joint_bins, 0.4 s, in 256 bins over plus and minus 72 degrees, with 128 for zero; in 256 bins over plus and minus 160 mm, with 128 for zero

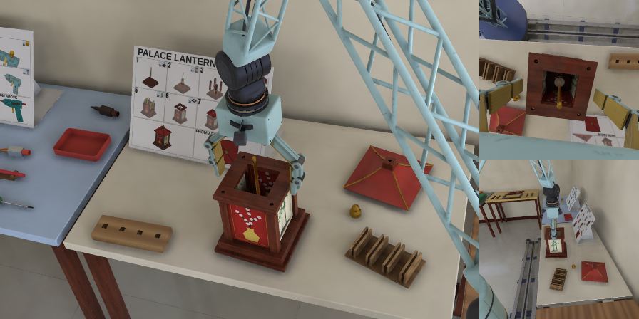R joints 36 43 113 0 24 -123, 600 -417 199, 0 0 -100, 100 -6 0, 176. Torso joints 235. Base. Camera 166 568 1318, 31 -65 -70, -94 -34 -10

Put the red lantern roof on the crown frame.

129 121 128 128 136 128 255 128 128 128 128
